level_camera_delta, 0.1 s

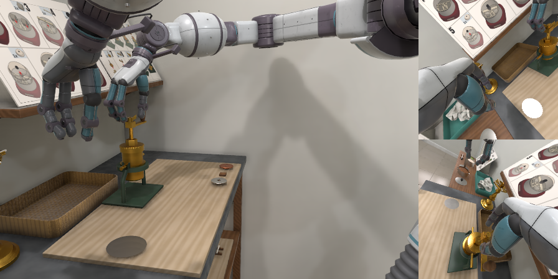R -229 162 972, -1 100 1, -60 0 -80, 50, tips 21 23 153, 30 93 154, 6 93 154. L -247 129 608, 0 100 0, 88 0 -48, 30, tips 21 -32 153, 30 -83 155, 5 -83 154. Base. Camera 433, 0 24 97, 100 0 0

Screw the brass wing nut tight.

R499501502499460499501t500500500i500500500m500501500 L500500500500500500499t500500500i500500500m500501500 B500500500
